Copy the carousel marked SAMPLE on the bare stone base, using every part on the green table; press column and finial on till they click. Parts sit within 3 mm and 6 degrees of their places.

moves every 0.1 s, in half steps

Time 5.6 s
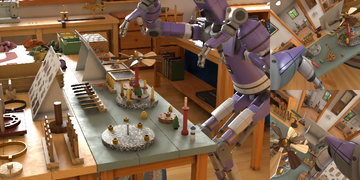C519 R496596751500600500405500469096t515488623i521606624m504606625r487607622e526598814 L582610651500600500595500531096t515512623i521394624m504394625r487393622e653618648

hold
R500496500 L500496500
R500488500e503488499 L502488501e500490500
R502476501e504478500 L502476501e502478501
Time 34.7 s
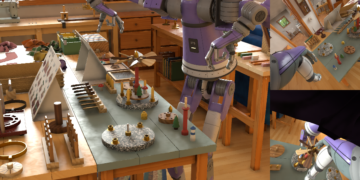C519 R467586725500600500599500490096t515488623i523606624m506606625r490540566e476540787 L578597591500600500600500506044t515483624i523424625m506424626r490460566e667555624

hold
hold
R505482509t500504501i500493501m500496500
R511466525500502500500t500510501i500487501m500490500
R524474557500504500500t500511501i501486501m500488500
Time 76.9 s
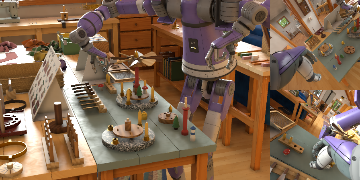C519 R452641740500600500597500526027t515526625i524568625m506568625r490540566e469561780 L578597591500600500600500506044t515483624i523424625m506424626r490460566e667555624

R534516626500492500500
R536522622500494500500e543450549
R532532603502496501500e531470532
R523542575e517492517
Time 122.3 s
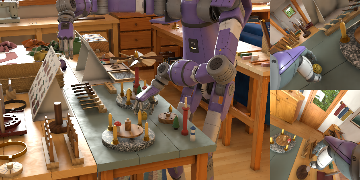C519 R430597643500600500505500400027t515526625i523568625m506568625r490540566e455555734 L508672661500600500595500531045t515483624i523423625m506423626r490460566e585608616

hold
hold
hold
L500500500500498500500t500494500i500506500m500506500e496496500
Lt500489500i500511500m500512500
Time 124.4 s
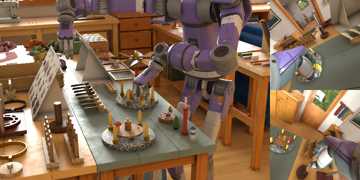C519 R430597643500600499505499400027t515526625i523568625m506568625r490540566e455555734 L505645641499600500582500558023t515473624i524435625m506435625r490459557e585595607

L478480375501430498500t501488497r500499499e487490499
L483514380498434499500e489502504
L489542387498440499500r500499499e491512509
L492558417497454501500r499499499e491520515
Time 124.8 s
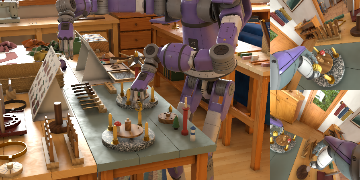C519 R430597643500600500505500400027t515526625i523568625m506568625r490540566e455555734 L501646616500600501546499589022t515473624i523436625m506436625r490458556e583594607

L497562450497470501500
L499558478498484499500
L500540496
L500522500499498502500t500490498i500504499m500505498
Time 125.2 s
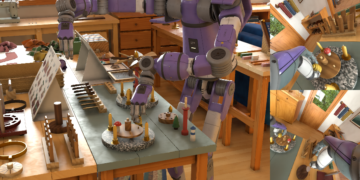C519 R430597643500600500505500400027t515526625i523568625m506568625r490540566e455555734 L501657609500600501533499594022t515473624i523436625m506436625r489457555e581599610

L500510500t500492498
hold
Lr500500501
Lm501504499
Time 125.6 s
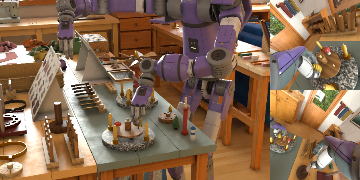C519 R430597643500600500505500400027t515526625i523568625m506568625r490540566e455555734 L501658609499600500533500595023t515473624i524436625m506436625r489457556e582599611

hold
hold
L500500500499500497500
L500500500494500493500
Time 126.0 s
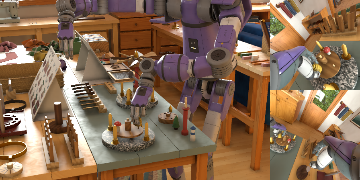C519 R430597643500600500505500400027t515526625i523568625m506568625r490540566e455555734 L501658609500600500533500595023t515473624i524436625m507435626r489457556e581599611

L498502499
L498504499497500497500
L501504498498500499500
L502504501
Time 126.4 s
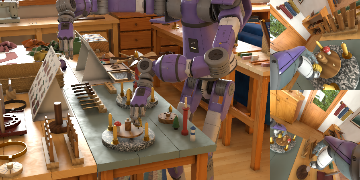C519 R430597643500600500505500400027t515526625i523568625m506568625r490540566e455555734 L501659609503600497533501594023t515473624i524436625m507435626r489457556e580599611

L500506500
L500506500
L500506500
L500506500
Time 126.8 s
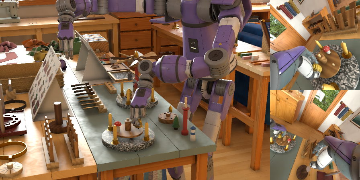C519 R430597643500600500505500400027t515526625i523568625m506568625r490540566e455555734 L501660609503600497533502594023t515473624i524436625m507435626r489457556e580600612

L500506500
L500508500
L500510500
L500510500
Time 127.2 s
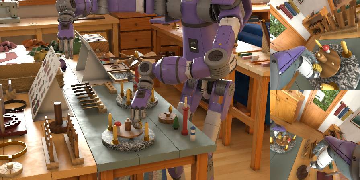C519 R430597643500600500505500400027t515526625i523568625m506568625r490540566e455555734 L501662609503600497533502594023t515473624i524436625m507435626r489457556e580601612

L499506502
hold
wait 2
Lt500496499i499502500m500503499
L500502500500502500500t500501500i500501500m500501500
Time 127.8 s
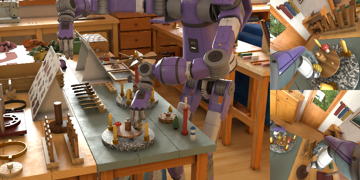C519 R430597643500600500505500400027t515526625i523568625m506568625r490540566e455555734 L501662609503600497533502594023t515473624i524435625m507435626r489457556e580601613

Li500499500m500499500
Lt500501500i500498500m500498500
Lt500502500i500497500m500497500
Lt500503500i500497500m500497500
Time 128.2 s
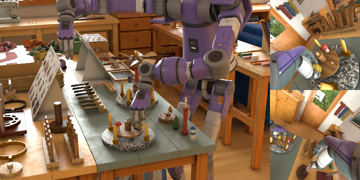C519 R430597643500600500505500400027t515526625i523568625m506568625r490540566e455555734 L501663609503600497534502594027t515476624i524433625m507433626r489457556e580601612

Lt500508500i500491500m500490500r500501503
L501490498i500491500m500490499r501502506
L500476500r501503507e498486490
L500464500i500497500r500501505
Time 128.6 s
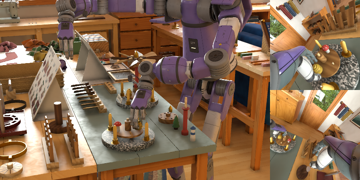C519 R430597643500600500505500400027t515526625i523568625m506568625r490540566e455555734 L501660609503600497534502594044t515483624i524424625m507423625r490459562e580600612

L500460500r500500504
L510454498500506500500m499500500
L521444497500514500500
L553446491502530501500
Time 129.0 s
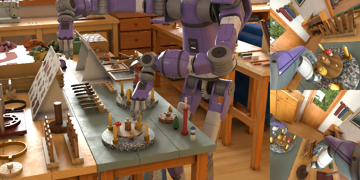C519 R430597643500600499505499400027t515526625i523568625m506568625r490540566e455555734 L503651608502600497538502593046t515484624i524423625m506422625r490459566e583596608

L587456488502548501500e621454448
L616470483504562500500e661442451
L624484485504570500500e676436473
L626496486504572500500e679432495
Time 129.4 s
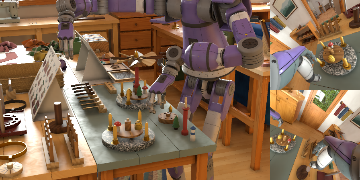C519 R430597643500600500505500400027t515526625i523568625m506568625r490540566e455555734 L524644606501600498571501570046t515484624i524423625m506422625r490459566e612585599

L627504484504570500500e667426516
L622516479504556500500e640432530
L617528475504544502500
L594544478504526502500
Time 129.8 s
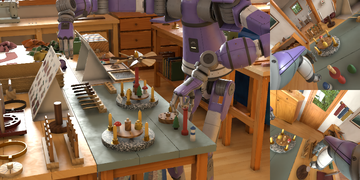C519 R430597643500600499505499400027t515526625i523568625m506568625r490540566e455555734 L549646602500600499594500535046t515484624i524423625m506422625r490459566e642572604

L562552485502510501500
L530550492
L511540496501500498500
L503526499
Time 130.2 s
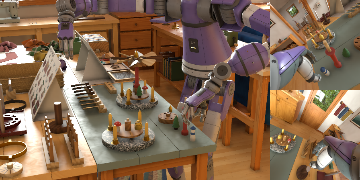C519 R430597643500600500505499400027t515526625i523568625m506568625r490540566e455555734 L557656600500600500595500531046t515484624i524423625m506422625r490459566e646572607

L500512500
hold
hold
hold
L498514508t500498500i500502500m500503500
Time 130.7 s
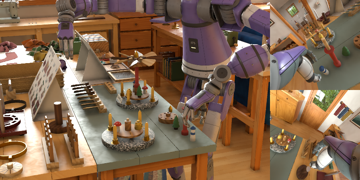C519 R430597643500600500505500400027t515526625i523568625m506568625r490540566e455555734 L557658600500600500595500531046t515484624i524423625m506422625r490459566e646572607

L498530514t500496500m500501500
L497544516t500498500m500501500
L497546512t500497500i500502500m500501500
L499544506t500501500i499500500
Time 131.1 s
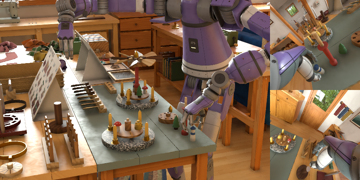C519 R430597643500600500505500400027t515526625i523568625m506568625r490540566e455555734 L557665603500600500595500531041t515481624i524425625m506424625r490459566e644577607

L499538502t500501500
L500530500t500501500i500499500
L500522500
L500514500
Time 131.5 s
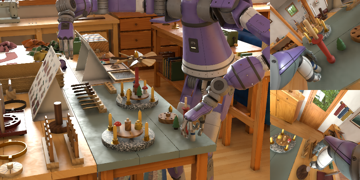C519 R430597643500600500505500400027t515526625i523568625m506568625r490540566e455555734 L557672603500600500595500531041t515481624i524425625m506425625r490459566e642581607

hold
L500500500
hold
Lt500497500i500503500m500502500
Lt500492500i500508500m500508500
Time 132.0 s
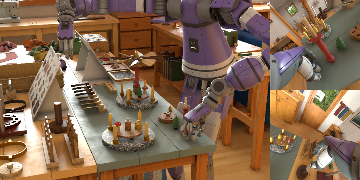C519 R430597643500600500505500400027t515526625i523568625m506568625r490540566e455555734 L557673603500600500595500531039t515480624i524427625m506426625r490459566e642582607

L500500500500498500500t500488500i500512500m500511500
Lt500489500i500512500m500511500
Lt500490500i500511500m500511500
Lt500497500i500506500m500504500
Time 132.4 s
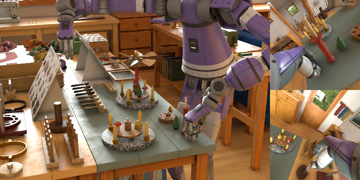C519 R430597643500600500505500400027t515526625i523568625m506568625r490540566e455555734 L557673603500600500595500532015t515469625i524440626m506439626r490459566e642582607

L500500500t500500499i500501499m500500499
Lt501495498i499501499m500501499r500500499
Lt501490497i499503498m500503498r500500497
L500498500t501489497i499505498m500504498
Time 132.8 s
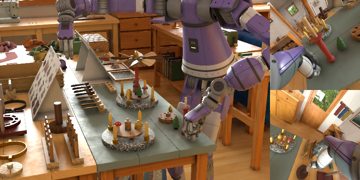C519 R430597643500600500505500400027t515526625i523568625m506568625r490540566e455555734 L557673603500600500595500532014t515468624i524440625m506438625r490459564e642582607

L500486500i499506498m500505498r500500497
L496470498r500500497
L484452497e499474488
L469442495500498500500i499505499r500500497
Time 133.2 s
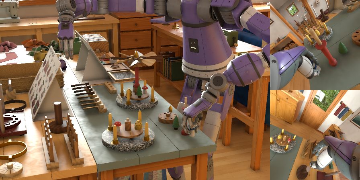C519 R430597643500600500505500400027t515526625i523568625m506568625r490540566e455555734 L555666602500600500595500532013t515468624i524440625m506438625r490459561e642579606

L439434489500496500500
L415432485500494500500m500505498r500499497
L398436483500494500500
L394440482500492500500
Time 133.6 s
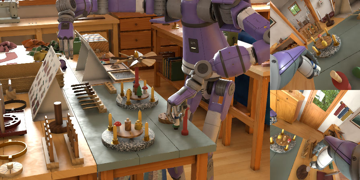C519 R430597643500600500505500400027t515526625i523568625m506568625r490540566e455555734 L537652599500600500593500535013t515468624i524441625m506438625r490458557e633578601

L391446483500492500500r500499498
L387450483500492500500e398500477
L385468486500492500500e390502484
L380486488500494500500e384510494
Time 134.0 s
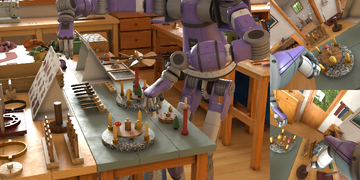C519 R430597643500600500505500400027t515526625i523568625m506568625r490540566e455555734 L513644596500600501591499541013t515468624i524441625m506438625r490457556e612579597

L384516497500494500500e386522509
L395536502
L426552503497496501500
L460556501
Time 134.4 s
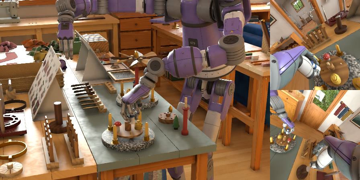C519 R430597643500600500505500400027t515526625i523568625m506568625r490540566e455555734 L494651596501600501590499544013t515468624i524441625m506438625r490457556e590584600

L485548500
L497540501
L500522500
hold
